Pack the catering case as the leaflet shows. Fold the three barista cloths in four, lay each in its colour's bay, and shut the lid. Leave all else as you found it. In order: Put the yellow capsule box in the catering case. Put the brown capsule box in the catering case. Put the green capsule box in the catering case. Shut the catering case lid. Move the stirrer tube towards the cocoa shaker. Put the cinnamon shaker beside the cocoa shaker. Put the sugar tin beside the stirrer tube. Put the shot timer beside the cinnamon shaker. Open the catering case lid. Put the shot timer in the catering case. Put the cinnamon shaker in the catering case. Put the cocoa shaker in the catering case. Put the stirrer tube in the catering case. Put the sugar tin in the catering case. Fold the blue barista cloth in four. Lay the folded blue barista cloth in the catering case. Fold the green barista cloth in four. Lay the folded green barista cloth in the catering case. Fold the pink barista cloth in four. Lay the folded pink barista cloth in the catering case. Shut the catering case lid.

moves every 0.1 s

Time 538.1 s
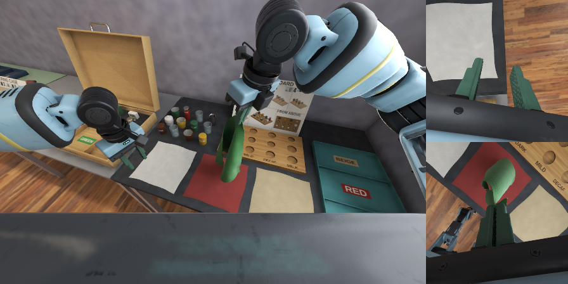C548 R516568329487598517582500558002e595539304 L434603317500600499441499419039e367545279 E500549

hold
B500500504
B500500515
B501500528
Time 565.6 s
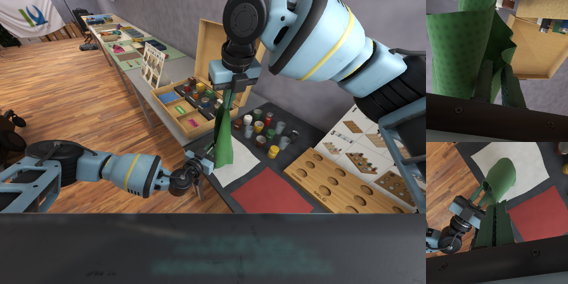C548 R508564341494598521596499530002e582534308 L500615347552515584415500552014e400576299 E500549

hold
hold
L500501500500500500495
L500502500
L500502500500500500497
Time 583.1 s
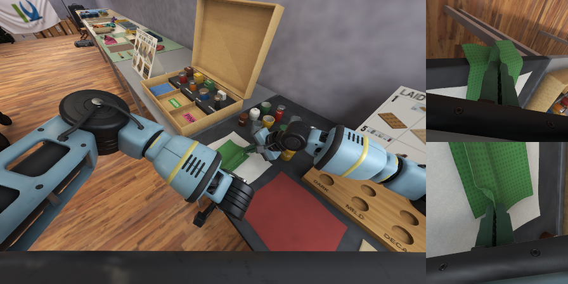C548 R533623344450578537447438558002e617572273 L489624306462578549447438558002e444547302 E500549

R504513495504500503500 L506512494503500503500
L502506497
hold
hold
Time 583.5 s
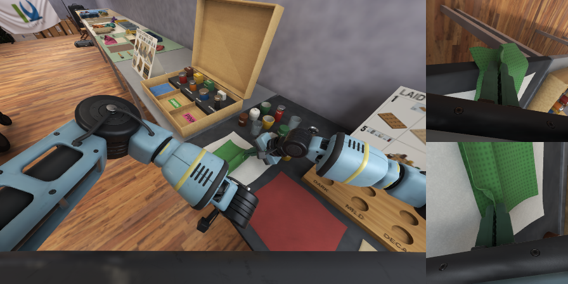C548 R534625343448576539449436557002e619574270 L490627304460576551449436557002e448549301 E500549

hold
hold
R500501500500500500515 L500500500500499500514
R500501500500500500506 L500500500500499500506
hold
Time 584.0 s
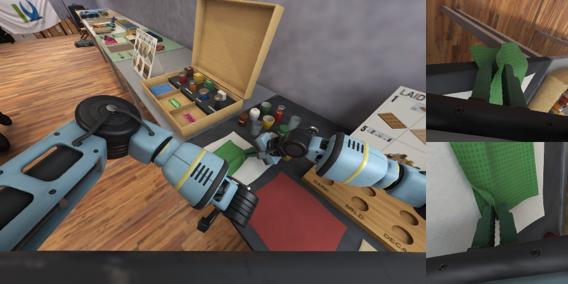C548 R534626343448576539449436557005e619574271 L490627304460577551448436556008e448549301 E500549

hold
hold
hold
R500500500500500500506 L500500500500500500506
hold
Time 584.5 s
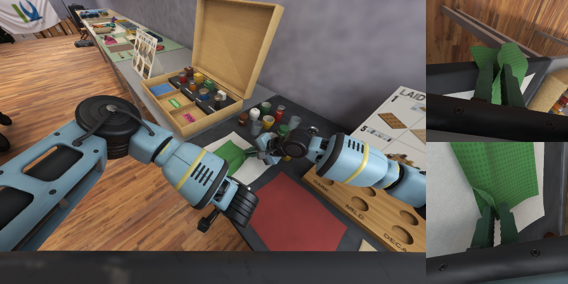C548 R534626343448576539449436557011e619574270 L490627304460576551448436556012e448549301 E500549

hold
hold
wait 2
R504495498 L502495497500501500504
R508490495500500500505 L505490494
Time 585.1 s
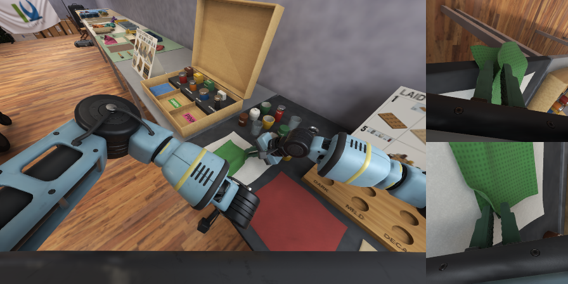C548 R535624343448576539449436557011e620573270 L491625303460577551449436557016e448549301 E500549

R509487493 L506488492e509487499
R508488493 L506489492e513482498
R508488494 L505488492e511485498
R508488494 L506488492
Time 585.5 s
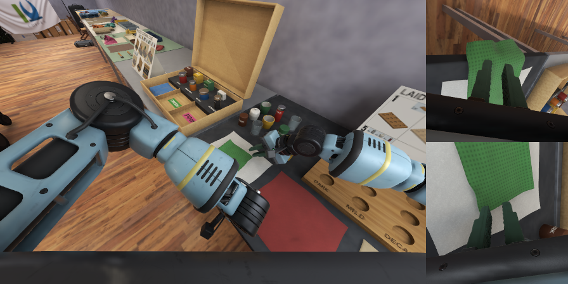C548 R538618339448576539449436557016e623570267 L493619300461576551449436557016e453542301 E500549

R508488494 L506488492500500500500
R508488494500500500503 L506489493
L504494495
R501498499500500500496 L501498498
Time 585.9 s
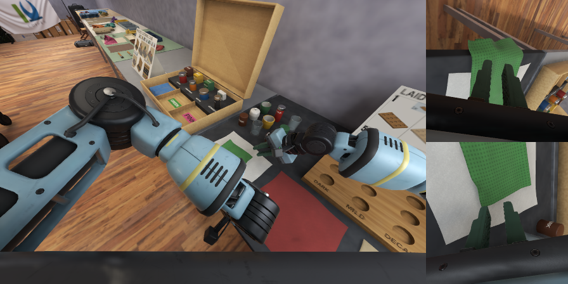C548 R541614338448576540449436557019e626567264 L495616297461576551449436557016e455540300 E500549

hold
hold
hold
hold
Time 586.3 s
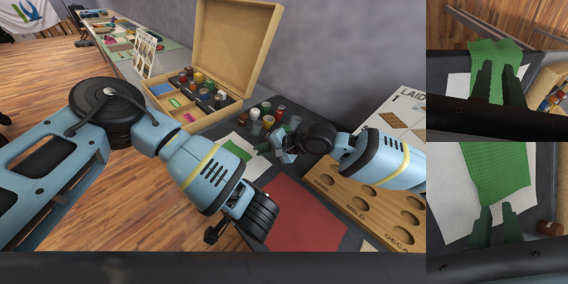C548 R541614337448576540449436557015e626567264 L495616297461576551449436557016e455540300 E500549

hold
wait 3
R500499500 L500499500
R501493501e498498498 L501493501501500500500e499495498
R501484502501500500500e497495495 L501484502e498488496
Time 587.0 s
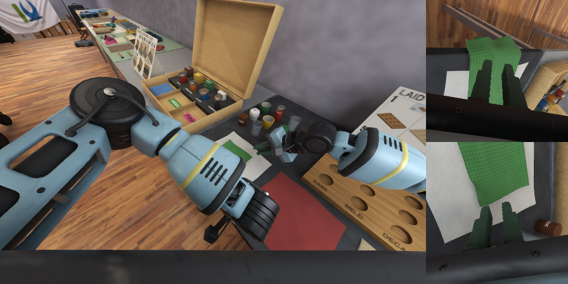C548 R541614339448576540449435556015e626569265 L495615298461576552449435556016e454542301 E500549

R500476502e496489494 L501477501501500500500e497480495
R499472500501500500500e495486495 L500473500501500500500e496476494
R500471501e495483494 L500473501e496474493
R500476500e495483494 L499477500e497475492
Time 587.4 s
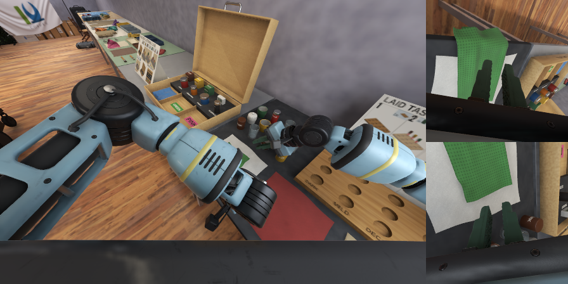C548 R541613345448575541449435555015e624574268 L496615305461575553449434555016e453542304 E500549

R500479500500500500500e495483494 L499479500e497476491
R500480500e494483494 L500480500500500500500e497477490
R500481500e493483493 L500481500e498478488
R500483499e492484492 L500482499e497479487
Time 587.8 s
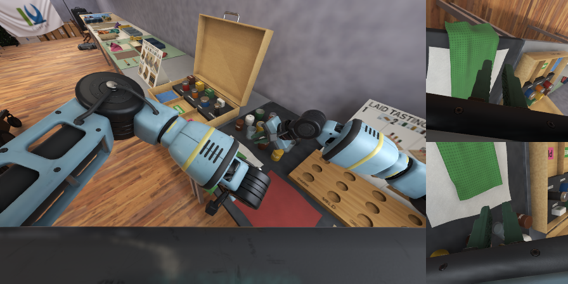C548 R541614354448575541449434555015e622577274 L495616313460575553449434555016e452542308 E500549

R500488499e490488491 L500487499e497482485
R500498498498500500500e488493491 L500495498498500500500e497489485
R500506498e491501494 L500502498e497499492
R500507499498500500500 L500505499
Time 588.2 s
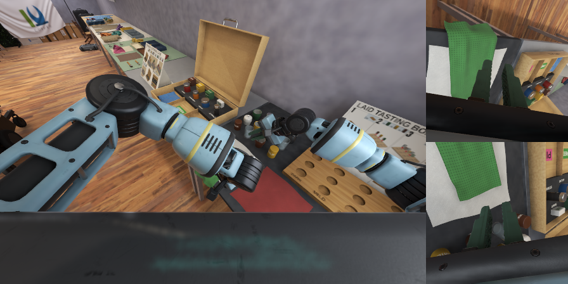C548 R541620362448576539449436557015e617580280 L495621322460576551449435556016e451544311 E500549

L500503500499500500500
hold
L500497500
R501498498500501499500 L499499499500499498505
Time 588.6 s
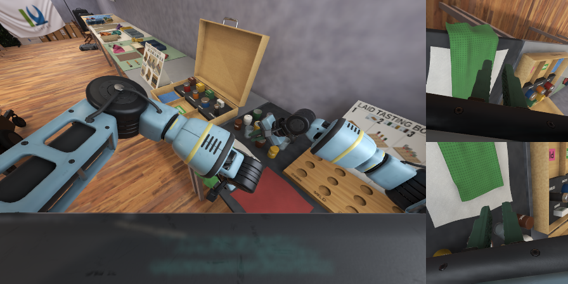C548 R541620361448576539449436557015e617581279 L495621321460576551448436557018e451545311 E500549

R504495495499503499500 L498500500500494495500
R507493492497505499500 L496501501499489491500
R508492491496506499500 L495502501499487490500
R507492490496506499500 L495502501499487490500
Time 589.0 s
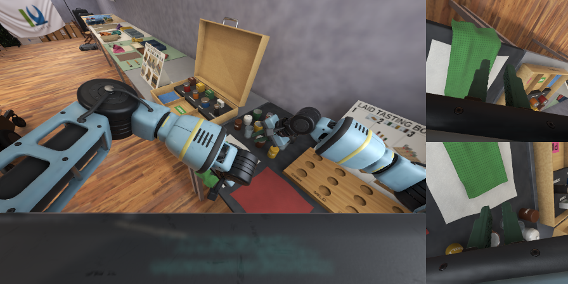C548 R544617358452578539452439563015e620579278 L494622321463581545434443549021e445546312 E500549

R508492489497506498500 L496502501499487490500
R508493489497506498500 L497502501499487490503
R508493490496506499500 L496503501498487490500
R507493490496506499500 L496502501498487490504
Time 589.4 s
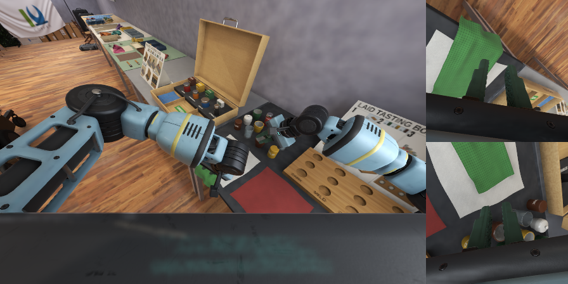C548 R548614353458582539458444571015e623577275 L492623321468588535416457534026e438549313 E500549

R507492490496506498500 L496502501499487490500
R508492490496505498500 L496503501499488490500
R508491489496505499500 L496503501499487490500
R507492489496506499500 L497502501499487489504
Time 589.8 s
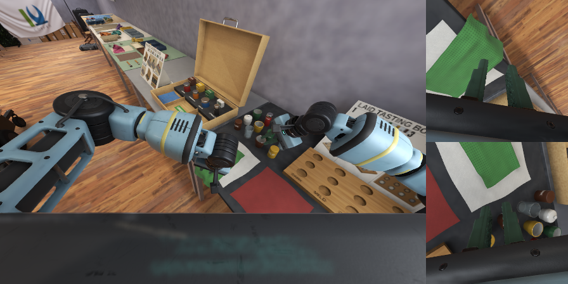C548 R551611348463585537463450578015e625574274 L490624322476593527406471516030e430552312 E500549

R507493489496506498500 L497502501499487490500
R507494489496506498500 L496502502499487490500
R508494490496506499500 L497501502499487490500
R507495492496506499500 L497501501499488490504
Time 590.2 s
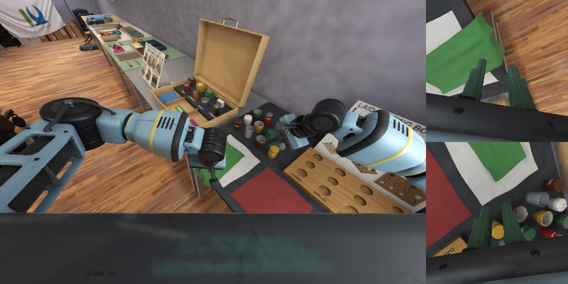C548 R554608344468588536469454583015e627572272 L489625322485596523401485500030e422555311 E500549

R506496492496506498500 L497501501499488490500
R505496493496505498500 L497502501499487490500
R505496493497505499500 L497502501498487489500
R505498494496506499500 L497502502498487490504
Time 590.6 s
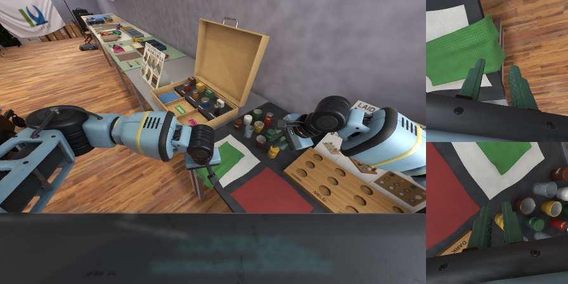C548 R557607340473590533476460589015e628570272 L488626323498598518402502478038e414559309 E500549

R504499494496506498500 L497502502499487490500
R503499494496506498500 L497502502499487490500
R503499494496506499500 L496501502499487490500
R503499495496506499500 L497501502499488490504
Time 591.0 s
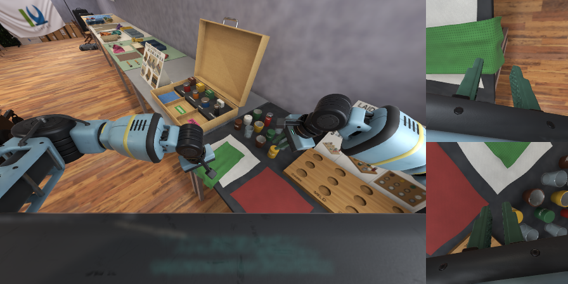C548 R558606338478593530484467593015e628570272 L486626324509598517410516459042e406562306 E500549

R504499495496506498500 L497501503499488490500
R504500494496506498500 L497501503499487490500
R504500494497506499500 L497503502499487489500e483506491
R504500495497506499500 L496506502500489489509e482508489
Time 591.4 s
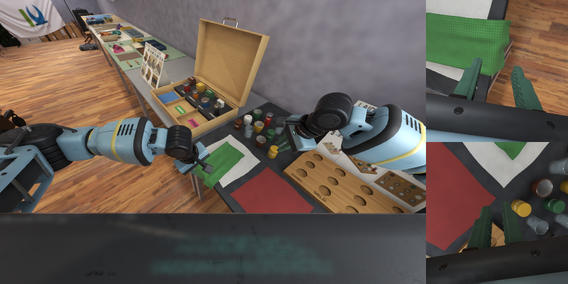C548 R560606335483595527492472596015e628569273 L485628325521596519423528443049e399566302 E500549

R503499495496506498500 L494509503505494488500e478512484
R503499494496506498500 L493512504509499487506
R503500494496506499500 L492515503510500487500
R504500494496506499500 L492515502511500487507
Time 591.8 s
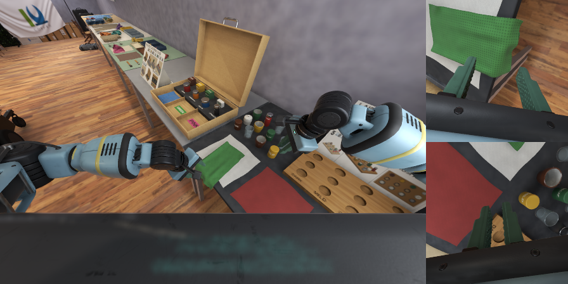C548 R561606333487597522500478597015e627569273 L482633326538587531433549445063e388572294 E500549

R504499495496505498500 L491515502511500487500
R504499495496505498500 L490515503511500487506
R504500494496506498500 L491514503511500487500
R504500494496506499500 L491514502510500487507
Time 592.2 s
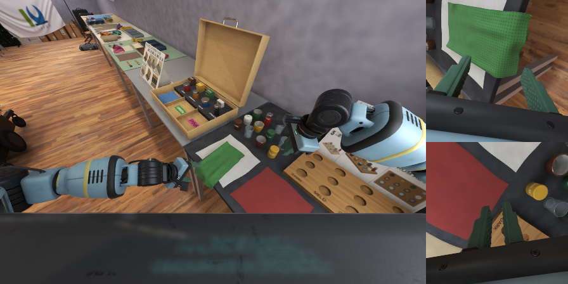C548 R563606330492598517508483598015e627568274 L478640327554572544444570455076e378580281 E500549

R503499494496506499500 L492514502510500487500
R503499494496506498500 L492515502511500487500
R503500494496506498500 L494516502511500487500
R504500494496506499500 L496518502511500487505
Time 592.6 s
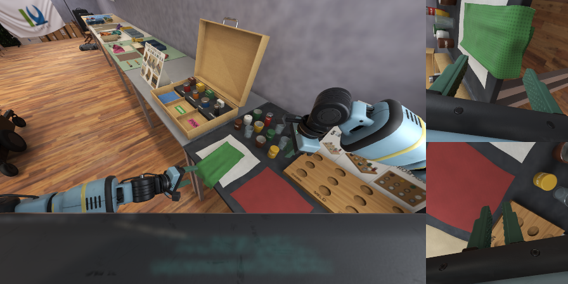C548 R564605328495599512517489598015e627568275 L475646328567552554460586467082e374589268 E500549

R504499494496506499500 L498518501511500487500
R503499494496506498500 L500518501511500487500
R503499494496506498500 L500518502510499487500
R503500494496506499500 L498519502510499487504
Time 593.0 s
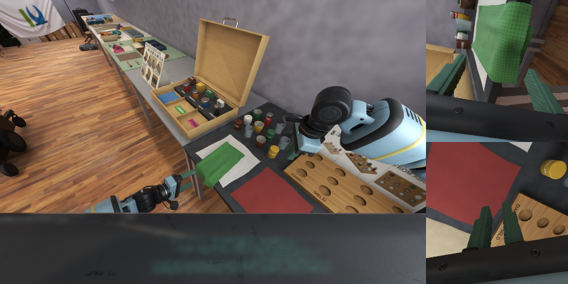C548 R566605325498600507525494597015e626568275 L475653329574532559475595480082e380607249 E500549

R504500494497506499500 L497519501511499487500
R504500494496506498500 L498520499511499488500
R504500494496506498500 L498520500510500488500
R502500495497505499500 L498516500509500488500
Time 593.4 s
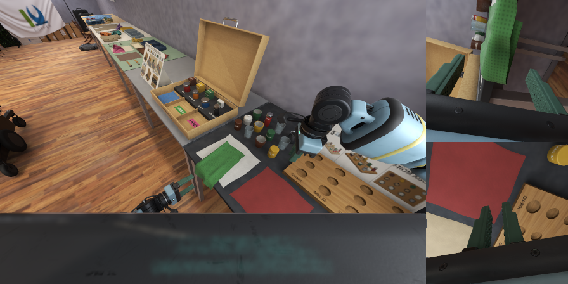C548 R567605322501600501535499594015e626568275 L473663329578505562496600497086e397621236 E500549

R501500497 L499508500505499493500
L500502500502499498505
hold
L501500500500500500497
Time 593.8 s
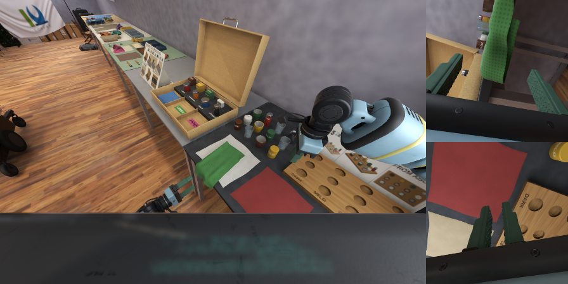C548 R568605322501600500536499593015e626568275 L473665329577500563500600500090e402623235 E500549

L501500500
hold
hold
L507500504
L515499508
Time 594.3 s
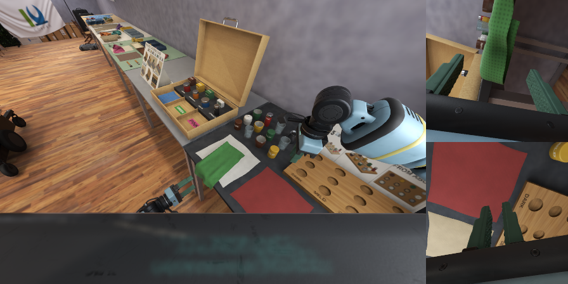C548 R568605322501600500536499593015e626568275 L474665329577500563500600500088e403624236 E500549

L518499511500501500500
L516499512
L516500512
L517500512499500500500
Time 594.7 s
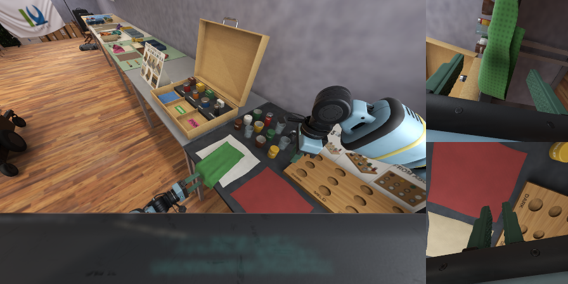C548 R568605322501600500536499593015e626568275 L482664334578500563500600500088e408625241 E500549

L517500512
L515500512
L515500512
L514500512
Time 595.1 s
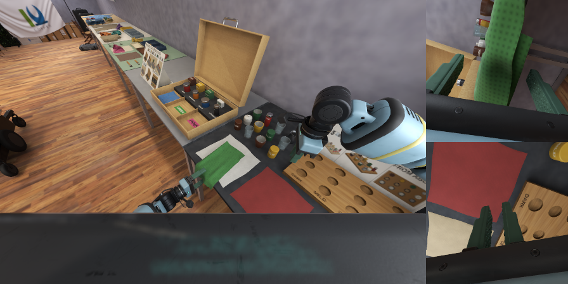C548 R568605322501600500535499593015e626568275 L489664340578500563500600500088e414626247 E500549

L509499508
hold
L500500500
hold
hold
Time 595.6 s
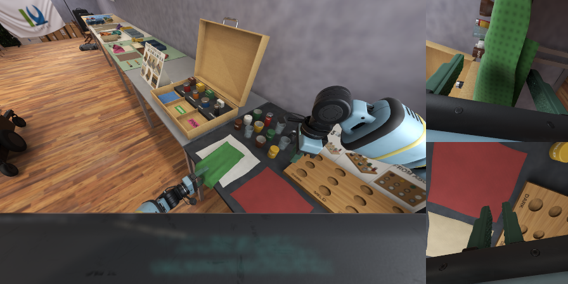C548 R568605322501600500535499593015e626568275 L491664342578500563500600499088e416626249 E500549

hold
L500497500
L499495499
L499495499
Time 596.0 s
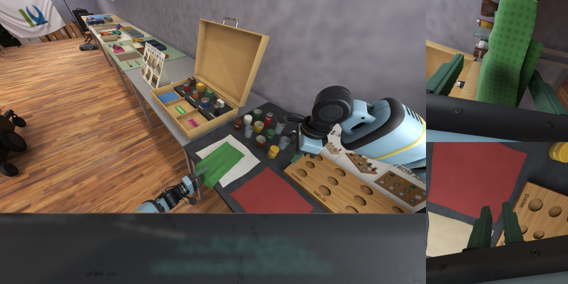C548 R568605322501600500535499593015e626568275 L491663341578500563500600499088e415626248 E500549

L499495499
L499495499501500500500
L499496498
L498497498
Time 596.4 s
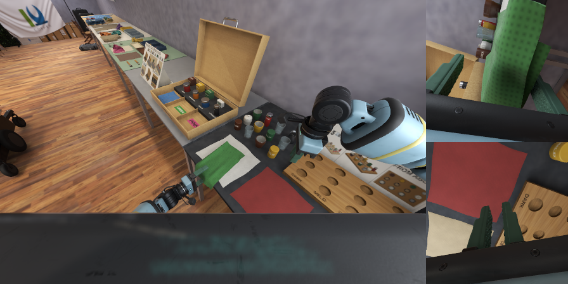C548 R568605322501600500536499593015e626568275 L491661341578500563500600500088e414625247 E500549

L496498498500500500503
L496499497
L496499496500500500496
L496499496
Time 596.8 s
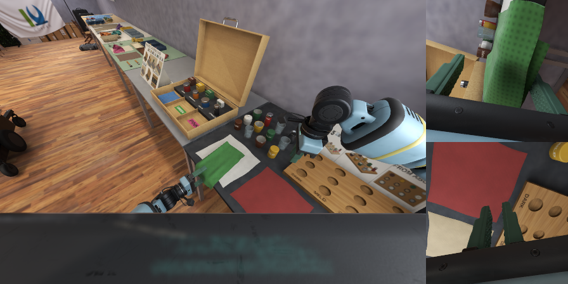C548 R568605322501600500536499593015e626568275 L489660340578500563500600500087e412625246 E500549

L496499497
L496499497
L495499497500500500496
L495499497
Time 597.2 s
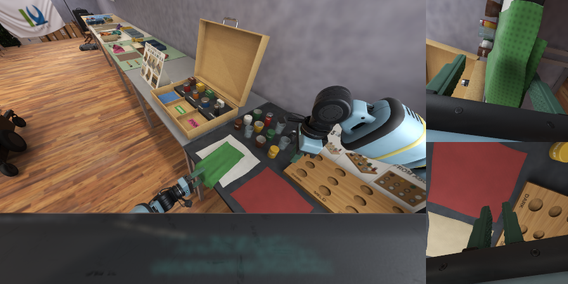C548 R568605322501600500536499593015e626568275 L487660338578500563500600500083e410625244 E500549

L496499497
L496499496
L496499496500500500496
L496499497
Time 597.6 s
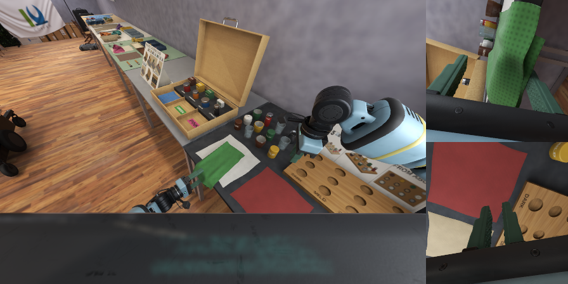C548 R568605322501600500536499593015e626568275 L485659336578500563500600500079e408625243 E500549

L496499497500500500484
L496499497
L496498496500500500464
L496498496
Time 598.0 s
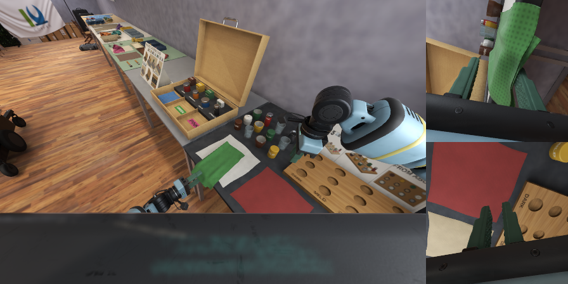C548 R568605322501600500536499593015e626568275 L483659335578500563500600500041e406624241 E500549

L496499497
L498499498
hold
L500500500
hold
